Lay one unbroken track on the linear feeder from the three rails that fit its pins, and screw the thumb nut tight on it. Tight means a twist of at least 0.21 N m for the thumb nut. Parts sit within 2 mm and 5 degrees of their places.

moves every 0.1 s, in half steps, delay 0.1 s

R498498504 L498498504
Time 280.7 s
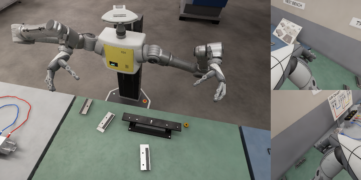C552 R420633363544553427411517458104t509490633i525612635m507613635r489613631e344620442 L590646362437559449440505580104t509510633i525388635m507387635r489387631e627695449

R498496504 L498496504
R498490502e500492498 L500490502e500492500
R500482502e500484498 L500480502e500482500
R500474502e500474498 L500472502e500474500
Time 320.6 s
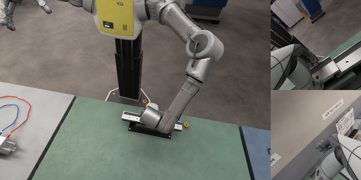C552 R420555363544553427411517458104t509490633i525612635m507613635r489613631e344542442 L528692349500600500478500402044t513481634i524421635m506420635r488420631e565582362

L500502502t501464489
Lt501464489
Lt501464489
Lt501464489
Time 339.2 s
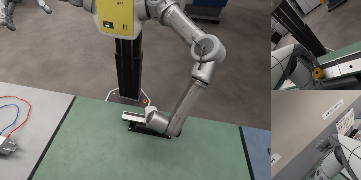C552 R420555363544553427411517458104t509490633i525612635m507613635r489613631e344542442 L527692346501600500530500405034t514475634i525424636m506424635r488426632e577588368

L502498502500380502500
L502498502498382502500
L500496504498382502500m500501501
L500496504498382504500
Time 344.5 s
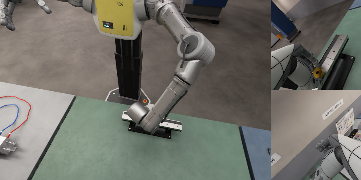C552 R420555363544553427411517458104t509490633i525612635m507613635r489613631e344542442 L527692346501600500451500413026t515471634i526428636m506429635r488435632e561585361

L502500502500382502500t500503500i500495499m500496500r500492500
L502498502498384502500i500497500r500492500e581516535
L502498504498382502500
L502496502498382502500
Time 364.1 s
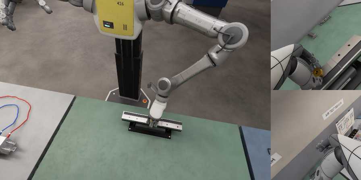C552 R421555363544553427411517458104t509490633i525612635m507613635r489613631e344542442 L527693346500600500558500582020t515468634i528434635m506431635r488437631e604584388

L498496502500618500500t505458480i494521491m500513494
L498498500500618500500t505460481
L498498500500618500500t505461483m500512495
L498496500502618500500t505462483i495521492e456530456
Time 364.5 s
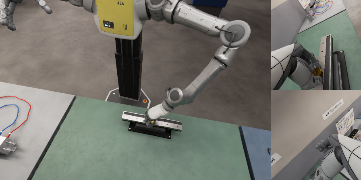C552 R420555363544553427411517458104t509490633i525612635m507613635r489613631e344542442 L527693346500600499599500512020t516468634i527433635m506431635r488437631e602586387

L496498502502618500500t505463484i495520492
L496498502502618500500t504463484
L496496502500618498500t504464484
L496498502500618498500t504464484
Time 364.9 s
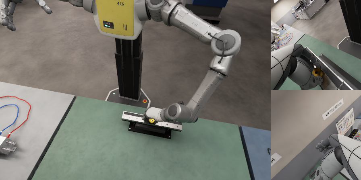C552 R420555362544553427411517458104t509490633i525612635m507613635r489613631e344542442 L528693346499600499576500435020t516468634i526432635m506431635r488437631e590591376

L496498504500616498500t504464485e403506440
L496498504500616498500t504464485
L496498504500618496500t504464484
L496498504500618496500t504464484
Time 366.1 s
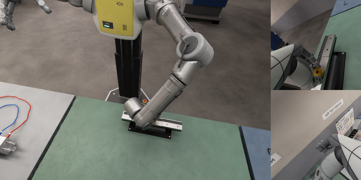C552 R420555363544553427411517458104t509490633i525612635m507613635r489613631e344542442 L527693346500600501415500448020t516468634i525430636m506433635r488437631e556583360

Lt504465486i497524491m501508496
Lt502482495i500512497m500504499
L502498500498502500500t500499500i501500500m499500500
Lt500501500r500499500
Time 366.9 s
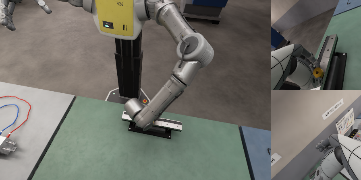C552 R420555363544553427411517458104t509490633i525612635m507613635r489613631e344542442 L527693346501600500427501432026t515471634i525428636m505430636r488435631e558585360

L502500502500384502500t499505499m501493499r500490500
L502500502500382502500t499504500i500497500m500495500
L502498502498382502500t500501500i501500500e572520530
L502498502498382502500t500499501i500501500m500500501
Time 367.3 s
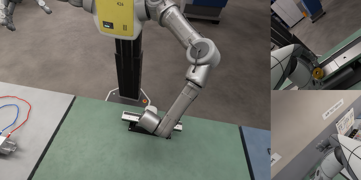C552 R420555363544553427411517458104t509490633i525612635m507613635r489613631e344542442 L527693346501600500500500400035t514475634i525424636m506424635r488425631e571591365

L502498502500382502500t500500501i500501500
L502498502500410502500t501497500i500504500m501503500r500503500
L502496502500454502500t501493500i500507500m500507500r500507500
L498496502500486504500t502490500i500510500m500509500r500509500
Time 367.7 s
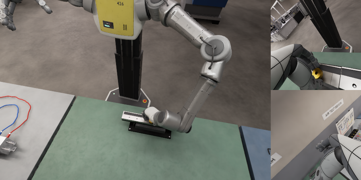C552 R421555363544553427411517458104t509490633i525612635m507613635r489613631e344542442 L528693346501600500557500418028t515472634i525428636m507428636r488428631e584591372

L496498502500496502500t502490500i500505500m500506500r500504500
Lt501491497i499505498m500503498r500504500
L498500502498498500500t502475491i498513495m500507496
Lt505462482i497521491m499512494
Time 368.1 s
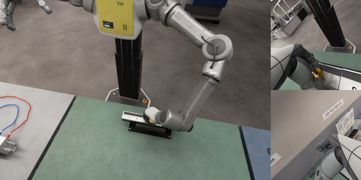C552 R420555363544553427411517458104t509490633i525612635m507613635r489613631e344542442 L527693346500600500559500419023t515469634i525431635m507430635r488435631e584591372

Lt505459481i497523491m499513495
L498498504500514500500t505459481i497524490m500514494r500502500
L496496504500538500500t505460481m500515494
L496498504500558500500t505460481e446498469
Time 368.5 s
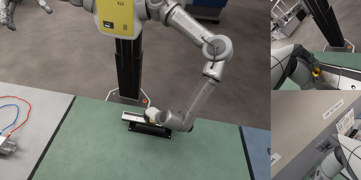C552 R421555363544553427411517458104t509490633i525612635m507613635r489613631e344542442 L528693346500600500550500413020t516467634i527433635m506430635r488437631e583592371

L494498503500566500500t505460481i495521491
L496496504500566498500t505461481i495522491
L496496504500566498500t505460481i496524491m501513495
L497498506500566498500t504461481i496525490
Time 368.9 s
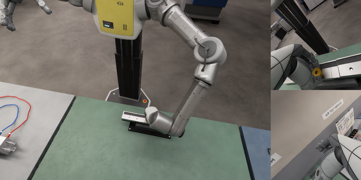C552 R420556363544553427411517458104t509490633i525612635m507613635r489613631e344542442 L527693345500600500508500400020t516467634i527431635m505431635r488437631e573590366

L497498506500566500500t504461482
L496498506500552500500t504462482i495523490m501515494
L492496505500528498500t504462482
Lt504461482
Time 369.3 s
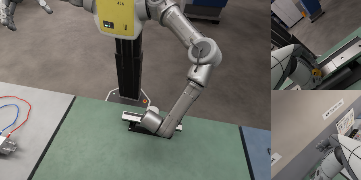C552 R421555363544553427411517458104t509490633i525612635m507613635r489613631e344542442 L528693345500600500475500403020t516467634i522432635m505429636r488437631e567589363

L491498507t504461481m501516493
Lt503462483m500515493
L493496507500504500500t501481494i500511496m500507497
Lt500499500i499500500m499500500
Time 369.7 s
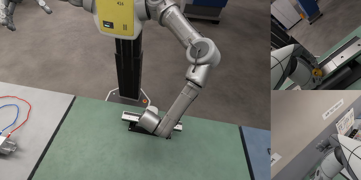C552 R420555363544553427411517458104t509490633i525612635m507613635r489613631e344542442 L528693345500600500474500403021t516468634i523432635m505430636r488437631e566589363

L494496505500504500500t500500499i499499500m500499500r500499500
Lt500500499m500499500
L496498504500482502500i500500499m500498500r500498500
L496498504500446502500t500499500i500499500m500498500r500498500
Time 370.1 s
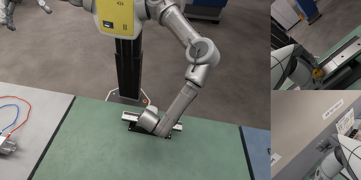C552 R420555363544553427411517458104t509490633i525612635m507613635r489613631e344542442 L527693346500600500477500403026t515471634i522429635m505428636r488436631e567589363

L500498502500422500500t499504500i500496500m500495500r500494500
L502498502500412500500t500503501i502497500m501500500r500493500
L504498502500432500500t500500501i502500500m501506500r500503500
L504498502500464502500t500499500i502500500m501510499r500504500
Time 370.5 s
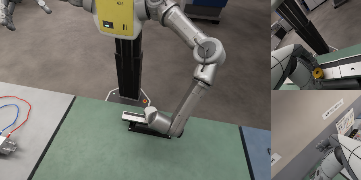C552 R420555363544553427411517458104t509490633i525612635m507613635r489613631e344542442 L527693346501600500530500405030t515473634i524426635m506428636r488431631e577592368

Lm500506499r500504500
Lt501490498i500505499m500503498r500500501
L498498502500498500500t503474492i499514496m500507496r500499500
Lt503469489i498516495m500510496
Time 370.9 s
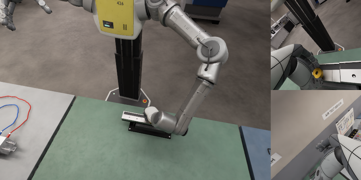C552 R420555363544553427411517458104t509490633i525612635m507613635r489613631e344542442 L527693346500600500535500406023t515469634i525430635m506431635r488434632e579592369

L500498504500498500500t502475492i499511497m500509497
Lt502472490i498514496m500511496
L499498506498512500500t503468487i498516495m499512495
L500498504498536500500t504464484i498518493m499513494e465498481
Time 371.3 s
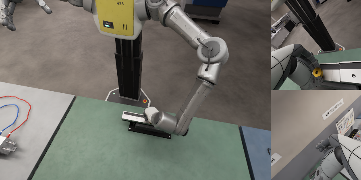C552 R420555363544553427411517458104t509490633i525612635m507613635r489613631e344542442 L527693346500600500533500406021t516468634i525430635m506431635r488434631e578592369

L500498504500554500500t504461482i497520493m500514494
L498498504500560498500t504461482
L497498506500560498500t504462482i497520492
L499498506500560498500t504462482
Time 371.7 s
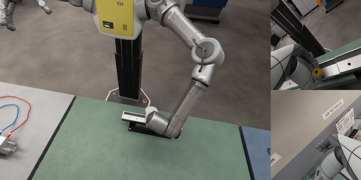C552 R420556362544553427411517458104t509490633i525612635m507613635r489613631e344542442 L527693345499600500495500400020t516467633i524429635m506433635r488434631e570590365

L504498504500546498500t504462482i499522491m500511495
L506498504500524498500t504462482i499523491
Lt503463483
Lt503463483m500509496
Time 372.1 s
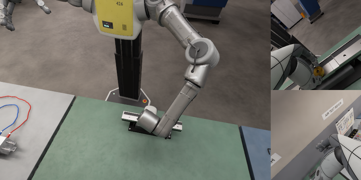C552 R420555363544553427411517458104t509490633i525612635m507613635r489613631e344542442 L526693346500600500476500403019t516466633i525428635m506435634r488434631e566590363

Lt503464484m500508496
L508496505t501482494i499511497m500504498
Lt500500499i500500501m501500500
L508494505t500501500i500499500m500499500r500499500
hold
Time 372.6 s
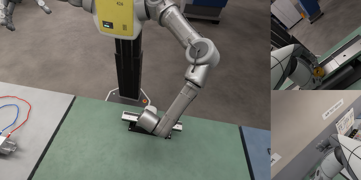C552 R420555363544553427411517458104t509490633i525612635m507613635r489613631e344542442 L526693346500600500476500403024t515470633i524427636m506433635r488434631e567590363

L506494503500500500500t500499500i500499500m500499500r500498500
L502492500i500498500r500498500
L502482500t500502499i500494500m500494499r500494500
L500466502t499507499i500491500m501488499r500489500
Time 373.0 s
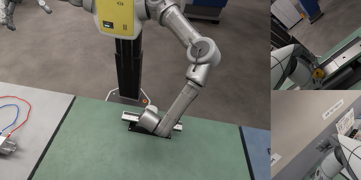C552 R420555363544553427411517458104t509490633i525612635m507613635r489613631e344542442 L527691346500600500476500403028t515471634i524425635m506430635r488430631e567589364

L506454504494492499500t498511500i500489500m501485500r500487500
L514450503486480499500t498511501i500489500m501488501r500487500
L526452502480470500500
L534458501478468502500i500497500e558456531
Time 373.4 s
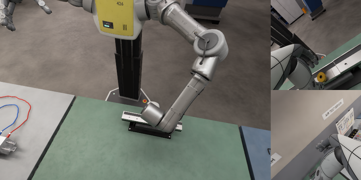C552 R420555363544553427411517458104t509490633i525612635m507613635r489613631e344542442 L530682345501600492487492401055t513484634i524411635m507414635r488414631e575580367

L542464500478468504500i500501500e557458535
L544468498478466504500e561464541
L548472498482466504500i500502500
L550474496483466507500
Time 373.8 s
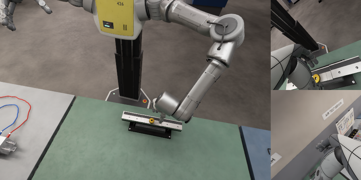C552 R420555363544553427411517458104t509490633i525612635m507613635r489613631e344543442 L539676344502597476511476403056t513485634i524412635m507414635r488413631e589572376

L555474495485464507500
L559476495489462507500
L561476495493462507500
L561478493497462508500
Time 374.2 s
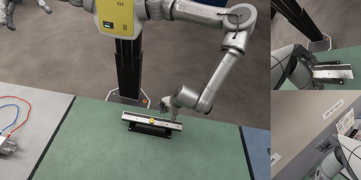C552 R420555363544553427411517458104t509490633i525612635m507613635r489613631e344543442 L551671342505595470537470412056t513485634i524413635m507414635r488413631e601569387

L561478491499462508500
L561480491501462506500
L559482493499462506500
L559484495493464507500
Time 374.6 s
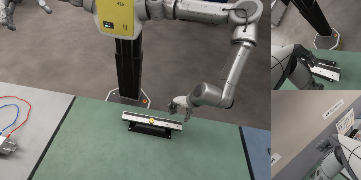C552 R420555363544553427411517458104t509490633i525612635m507613635r489613631e344543442 L564667340508596472561473426056t513485634i524413635m507414635r488413631e608568396

L542486498492474505500
L520492502496488502500
hold
hold
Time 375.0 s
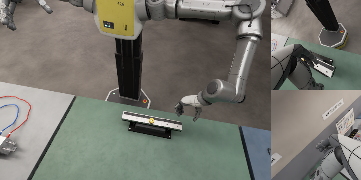C552 R420555363544553427411517458104t509490633i525612635m507613635r489613631e344543442 L570666339509595470570472434056t513485634i524413635m507414635r488413631e611567401

L498498500
hold
hold
hold
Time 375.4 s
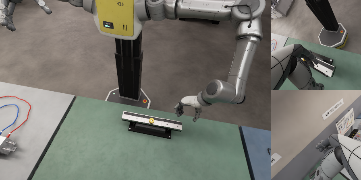C552 R420555363544553427411517458104t509490633i525612635m507613635r489613631e344543442 L570666339509595470570472434056t513485634i524413635m507414635r488413631e611567401

hold
hold
hold
hold
hold
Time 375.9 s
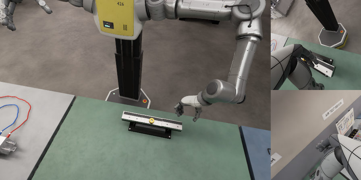C552 R420555363544553427411517458104t509490633i525612635m507613635r489613631e344543442 L570666339509595470570472434056t513485634i524413635m507414635r488413631e611567401

hold
hold
hold
hold
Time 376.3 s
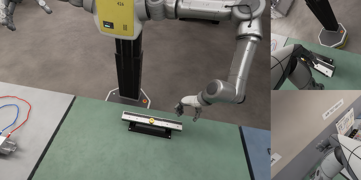C552 R420555363544553427411517458104t509490633i525612635m507613635r489613631e344543442 L570666339509595470570472434056t513485634i524413635m507414635r488413631e611567401

hold
hold
hold
hold
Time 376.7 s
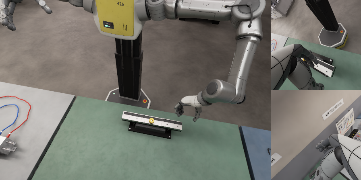C552 R420555363544553427411517458104t509490633i525612635m507613635r489613631e344543442 L570666339509595470570472434056t513485634i524413635m507414635r488413631e611567401

done
